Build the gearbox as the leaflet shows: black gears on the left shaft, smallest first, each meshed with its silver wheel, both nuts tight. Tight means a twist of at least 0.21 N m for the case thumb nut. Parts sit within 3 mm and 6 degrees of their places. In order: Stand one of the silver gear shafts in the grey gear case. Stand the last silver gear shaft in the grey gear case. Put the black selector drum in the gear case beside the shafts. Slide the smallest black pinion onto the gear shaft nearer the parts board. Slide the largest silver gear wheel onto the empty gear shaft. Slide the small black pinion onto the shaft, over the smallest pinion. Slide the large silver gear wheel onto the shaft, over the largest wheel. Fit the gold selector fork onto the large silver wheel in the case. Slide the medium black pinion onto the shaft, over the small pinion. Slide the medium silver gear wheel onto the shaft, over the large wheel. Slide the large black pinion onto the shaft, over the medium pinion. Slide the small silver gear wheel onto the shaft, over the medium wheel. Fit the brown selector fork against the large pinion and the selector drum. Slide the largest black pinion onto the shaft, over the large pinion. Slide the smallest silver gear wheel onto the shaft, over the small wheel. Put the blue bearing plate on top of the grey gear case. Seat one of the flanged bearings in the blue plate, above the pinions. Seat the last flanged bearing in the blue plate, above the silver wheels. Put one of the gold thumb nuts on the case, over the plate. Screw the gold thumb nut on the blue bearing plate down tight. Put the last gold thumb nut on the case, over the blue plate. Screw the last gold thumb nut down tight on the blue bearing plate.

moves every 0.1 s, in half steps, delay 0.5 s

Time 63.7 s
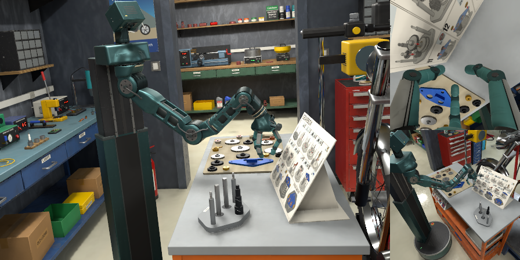C513 R559624657499600500400499499047t500468652i527516652m472516653e491603677

R539524595500480497500
R543524598500480497500
R545524597501480498500
R543524591501482498500
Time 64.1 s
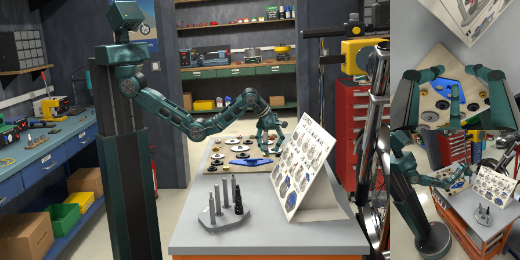C513 R568629679499600500401499485047t500468652i527516652m472516653e494603688

R538522580501484498500
R528516560501488498500
R517508537501492498500
R507504518501496498500
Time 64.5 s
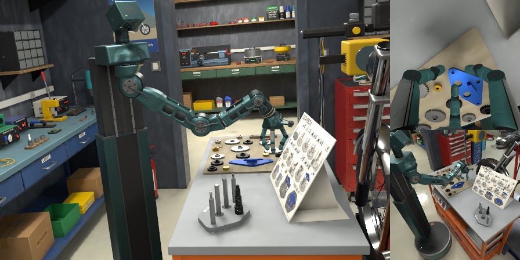C513 R577634700499600499404499471047t500468652i527516652m472516653e498599698

hold
hold
hold
R501516498
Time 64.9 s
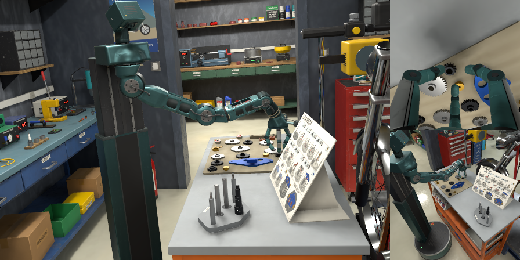C513 R585639718499600500409499460047t500468652i527516652m472516653e504590706

R501534498
R498540499
R498532499
R500520500
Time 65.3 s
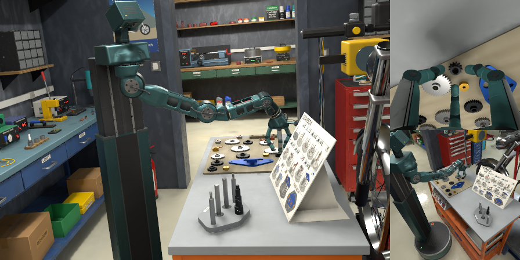C513 R586640720500600500409500458047t500468652i527516652m472516653e504588707

hold
hold
Rt500503500i498499500m502499500
Rt500508500i493496500m507496500
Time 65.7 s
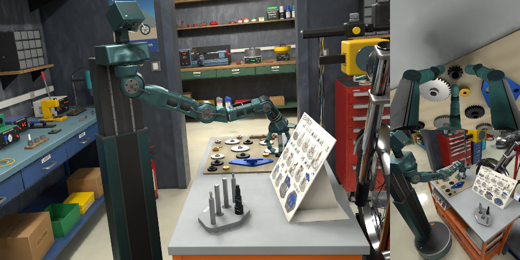C513 R586645720500600500409500458047t500468652i527516652m472516653e504589707

Rt500512500i490494500m510494500
Rt500502500i496498500m505497500
Rt500505498i493496497m509495497
Rt500513493i483490490m518489490
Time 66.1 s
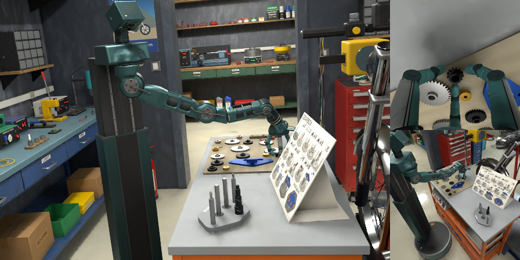C513 R586648720500600500409500458047t500468652i527516652m473516652e504588707

Rt500521489i474485484m528484483
Rt500520490i475486484m528484482
Rt500516492i477487486m529484482
Rt500514493i476486485m525486485
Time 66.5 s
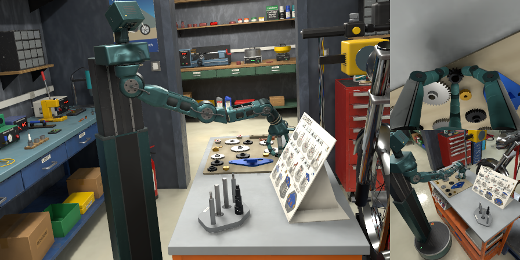C513 R586647720500600500409500458033t500476653i521512653m477513653e504588707

hold
hold
hold
hold
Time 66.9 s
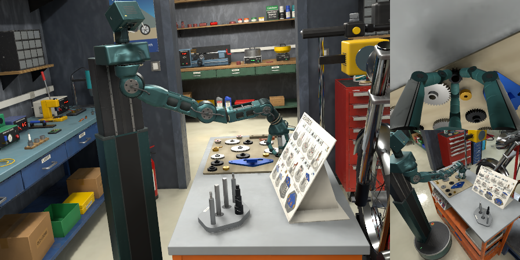C513 R586647720500600500409500458021t500485648i517510650m481511650e504588707

R498504499
R498488499
R498470499
R500458500
R500460500
R500474500
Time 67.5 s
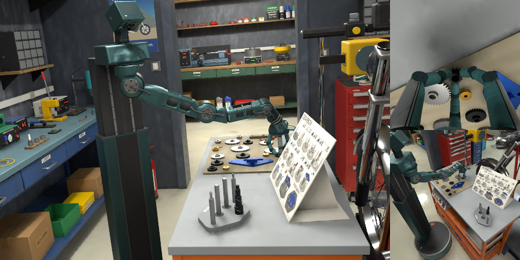C513 R586647720500600500409500458021t500485649i517510651m481511651e504588707

hold
hold
hold
R489494482500504500500
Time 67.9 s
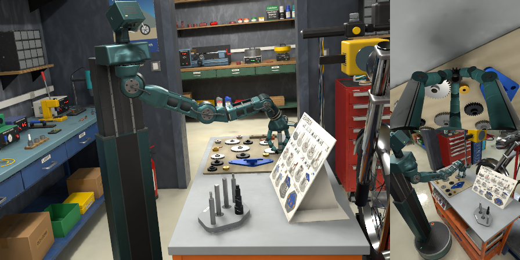C513 R586641720500600500409500458021t500485649i517510651m481511651e504589707

R476486458500508500500
R465482432500514500500
R455476415500518500500
R448476408499518502500
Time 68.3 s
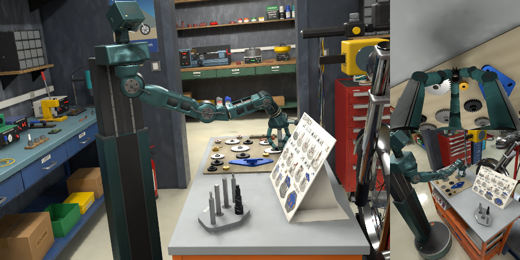C513 R586639720500600500409500458021t500485649i517510651m481511651e504588707

R445476408499518502500
R445478408499520502500
R444478407500520503500
R444476407500520503500
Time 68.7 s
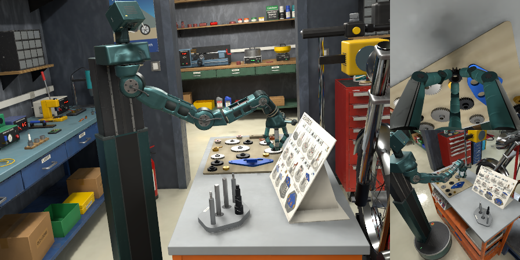C513 R580636709500600500406500465021t500485649i517510651m481511651e501595703

R445474408499520502500
R447472410499520502500
R447472410500520503500
R447474410500518500500
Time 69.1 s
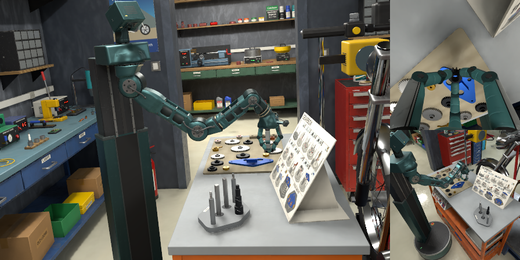C513 R569631690500600500402500479021t500484649i517510651m481511651e494604694

R447476407500518500500
R445476406499520502500
R445476406499520502500
R447476410499520502500
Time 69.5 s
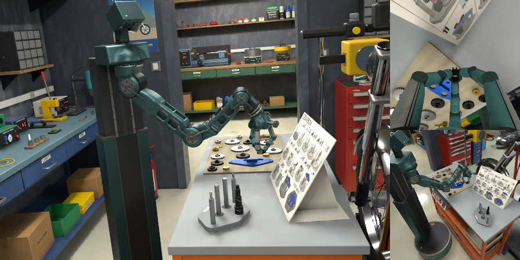C513 R557625670500600500400500494021t500484649i517510651m481511651e489608685

R447476410500520500500
R449476411500520500500
R447478410499520502500
R448480408499520502500
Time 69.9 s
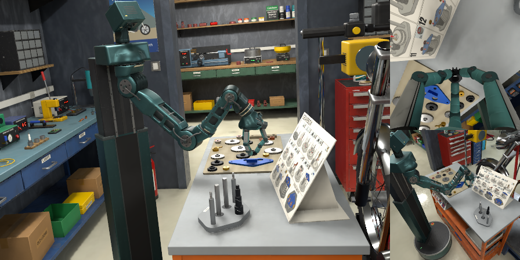C513 R545620650500600500400500508021t500484649i517510651m481511652e485608674

R451482407500520500500
R450486409500520500500
R449492411500520500500
R450502416499518502500
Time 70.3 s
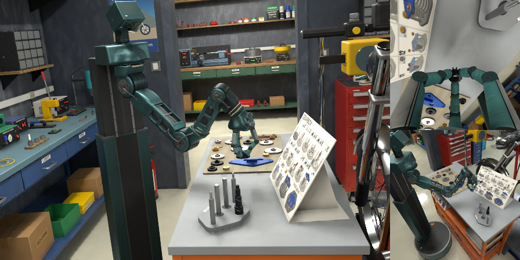C513 R533615630500600500403500523021t500484649i517510651m481511652e481606663

R454510427499516502500
R467514446500512500500
R481512464498508499500
R495506484
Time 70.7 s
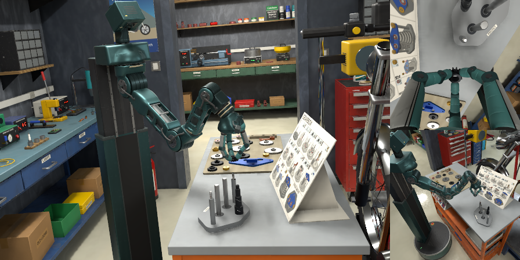C513 R522611610500600500407500537021t500484649i517510651m481511652e476602652

R498502496
hold
hold
R500500480500502500500
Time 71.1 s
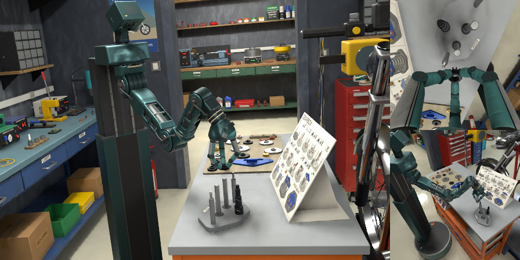C513 R514614596500600501412499547021t500484649i517510651m481511652e470600644

R499500460
R500504456500500500500
R500510466
R500514483
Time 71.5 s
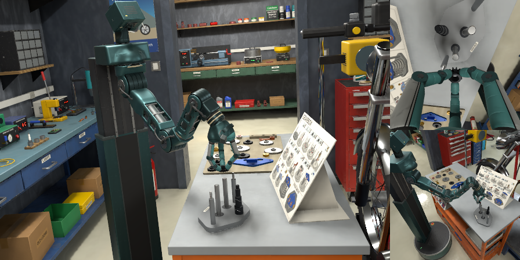C513 R513614595500600500412500548021t500484649i517510651m481511652e469600644

R501516496
R500518500
R500520500
R498514499
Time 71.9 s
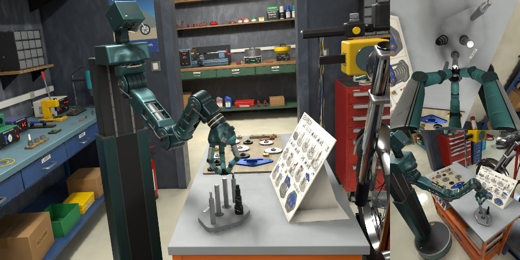C513 R513615587500600500412500548021t500484649i517510651m481511652e469596641

hold
hold
hold
R500520500
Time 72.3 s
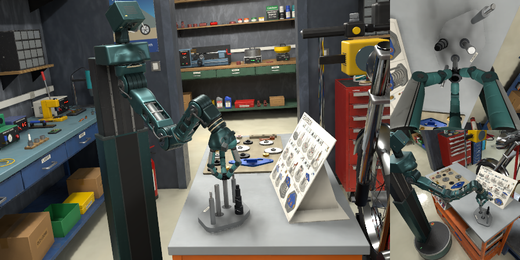C513 R513619586500600500412500548021t500484649i517510651m481511652e468597641

R500544500
R500564500
R500584497
R502576494
R498566499
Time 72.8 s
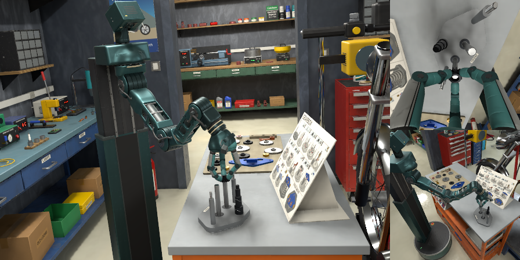C513 R513620586500600500412500548021t500484649i517510651m481511652e467598641

R499550502
R500536500
R501518498
hold
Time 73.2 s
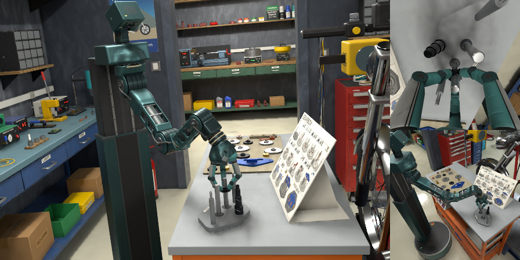C513 R513631586500600500412500548021t500484649i517510651m481511651e465603644

hold
R500502500t500513493i479488486m524486485
R500502503t500503498i490494494m513492493
Rt500492502i503502500m500500499
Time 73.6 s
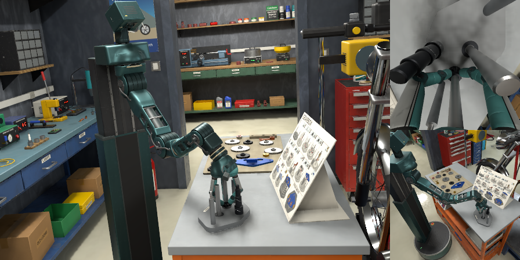C513 R513643586500600500412500548021t500484649i516509651m481511652e464606647

R500498503t500488503i508505502m495503501
R502474501t500488503i509505502m493504501
R502444501t500494502m494503502
R501416498t500499501i502501501m498501501
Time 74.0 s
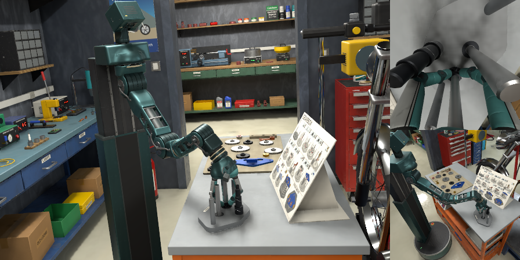C513 R513643586500600500412500548021t500484649i516509651m481511652e463607647

R500400500t500501500
R500406503
R503424510
R509444529502496501500
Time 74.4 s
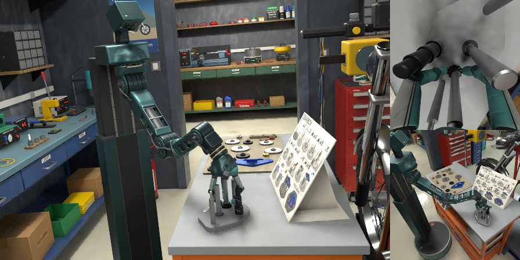C513 R513640586500600500412500548039t500471652i523514652m476514652e464607647

R518460550502494501500
R526476573500490500500
R532488595500488500500
R535502605502484501500
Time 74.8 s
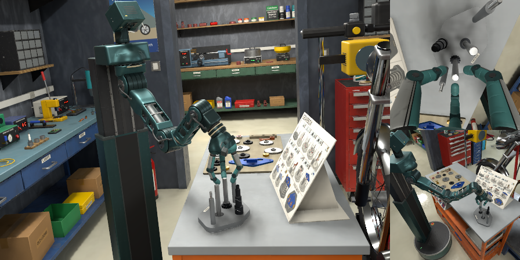C513 R513620587500600500412500548040t500472653i524514653m475514653e467600642

R540510605502484501500t500498500i502501500m498501500
R542514602502482501500t500492500i507504500m493504500
R546516600502480501500t500487500i511507500m489506500
R547518601502478501500t500484500i514508500m486508500
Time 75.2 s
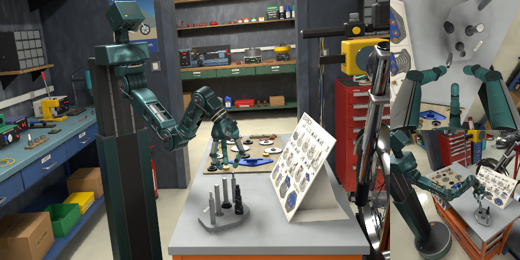C513 R518612599500600499410500543040t500472653i524514653m475514653e471599644

R546520603500478500500t500483500i515509500m485509500
R542524605501478498500t500483500i516509500m484509500
R539526603503476500500t500485499i514508499m486508499
R535524602502476501500
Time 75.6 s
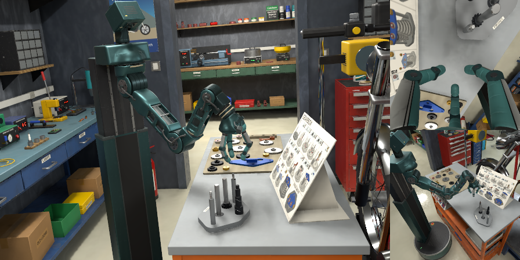C513 R526614622500600500405500531049t500467653i528516653m471516653e476605656

R531524604500476500500t500496500
R524526609501476498500m498501500
R516528611501474498500
R512528610500474500500
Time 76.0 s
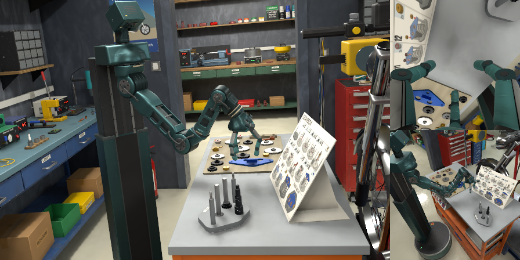C513 R536619644500600500401500515092t500445653i547527653m453527653e480610668

R511526607500476500500
R510524609503476500500
R506522611503476500500
R505520612500474500500
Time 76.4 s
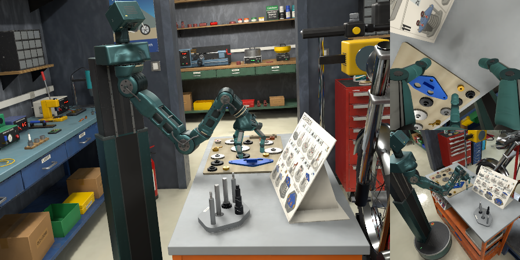C513 R542625667500600500400500497106t500439653i553531652m447531652e482614681

R505518612500474500500
R504516614503476500500
R502516613503476500500
R502516613500476500500
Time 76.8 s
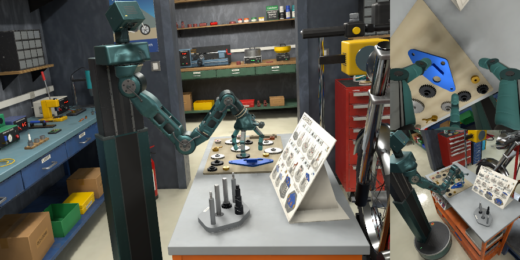C513 R544630691500600500402500478106t500439653i553531652m446531652e480618693

R502514613500476500500
R499514613501478498500
R496512611503478500500
R495510602503480500500
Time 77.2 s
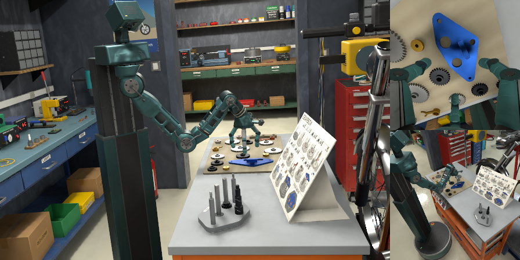C513 R545634716500600500408500460106t500439653i553531652m447531652e479619704

R497508589501482498500
R496506566501488498500
R497504545500492500500
R499502522
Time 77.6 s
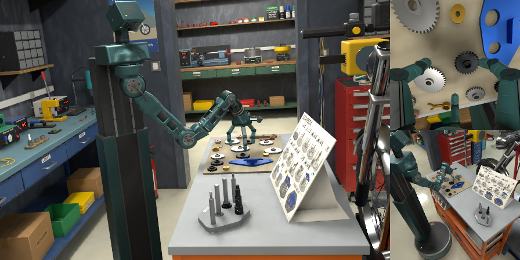C513 R546638740500600499417499445106t500439653i553531652m447531652e479618715

hold
R498500499
hold
R500500500502498501500
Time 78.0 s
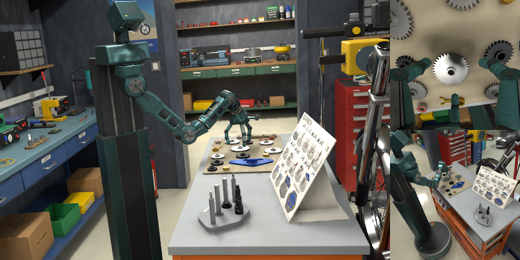C513 R545639758500600499424499435106t500439653i553531652m447531652e479615723

R498506499502494501500
R497514498501490498500
R497524498500490500500
R498530499500492500500
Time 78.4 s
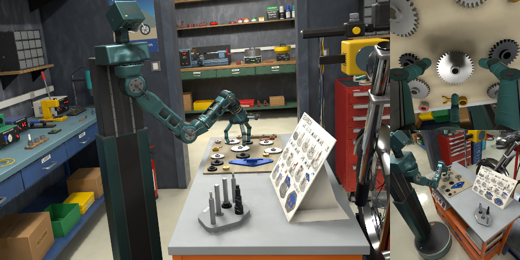C513 R545639759500600499424499435106t500439653i553531652m447531652e479615725

R499532502
R499526502
hold
R500504500
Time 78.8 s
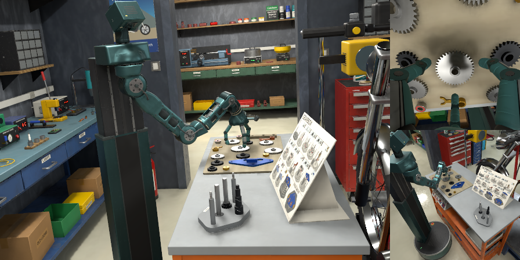C513 R544642759500600500428500431106t500439653i553531652m447531652e479615724

hold
Rt500507500i494497500m505497500
Rt500512500i490494500m510494500
Rt500511500i489494500m511494500
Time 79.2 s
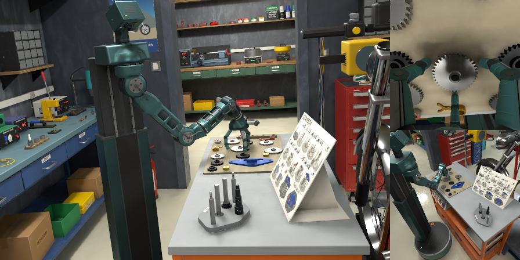C513 R544648759500600500430500429106t500439653i553531652m447531652e477617723

Rt500495500i494496501m511494501
Rt500499500i494497500m505497500
Rt500511499i482490498m517490498
Rt500522497i470483493m529483493
Rt500524496i467481491m533481491
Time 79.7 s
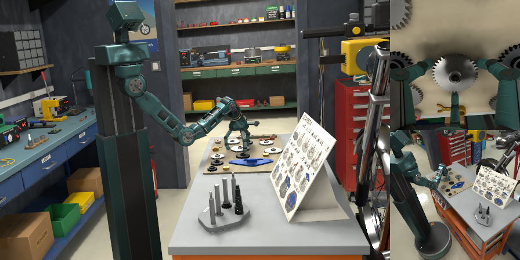C513 R544648759500600500430500429096t500445653i548528652m450529652e477617723

Ri469482491
hold
R499508502500498500500t500522495i469482489m533481489
hold
hold
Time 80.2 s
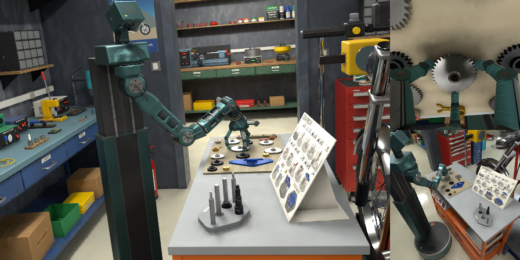C513 R544647759500600500430500429089t500445653i544526652m455526652e477617723

hold
R499498502
R498480503
R499464502
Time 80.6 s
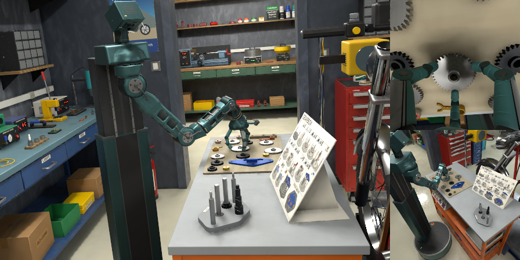C513 R544647759500600500430500429076t500454652i539523652m459524652e477617723

R502454501
R500466500
R500480500
hold
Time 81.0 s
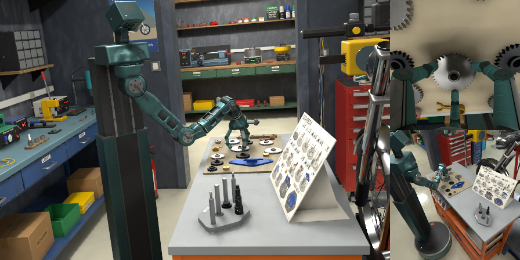C513 R544646759500600500430500429076t500454652i539523652m459524653e477617723

hold
hold
R498492476500504500500
R495486449500510500500
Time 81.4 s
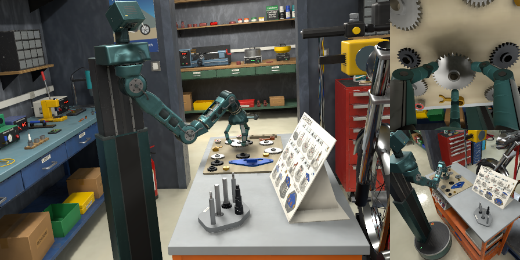C513 R544639759500600500430500429075t500454652i539522652m459523653e479615724

R493482421500516500500
R493478404500520500500
R493478394500522500500
R492478393500522500500
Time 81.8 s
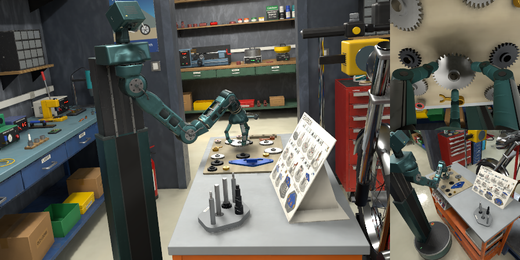C513 R544639759500600500430500429075t500454652i539522652m459523653e479615724

R489482393499524502500
R490482394499524502500
R490482394500522500500
R489482393500522500500
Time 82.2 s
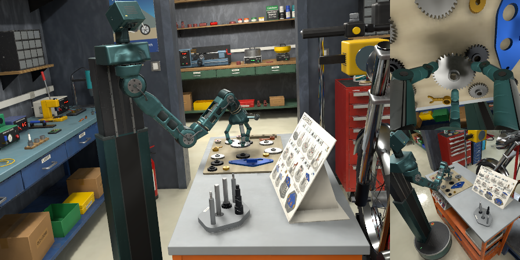C513 R543635741500600500421500438075t500454652i539523652m459524653e479618717

R490480394499522502500
R491478397499522502500
R491478397500524500500
R489482396500524500500
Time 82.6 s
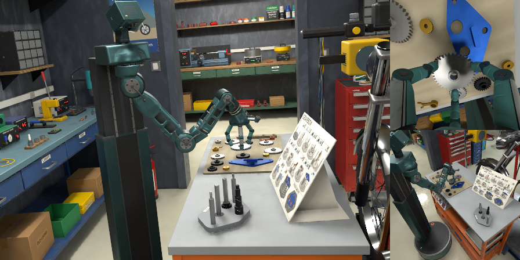C513 R541632718500600500412500453076t500454652i539523653m459524653e478620707

R486484393497524500500
R485484395497524500500
R482482395500524500500
R480482394500524500500
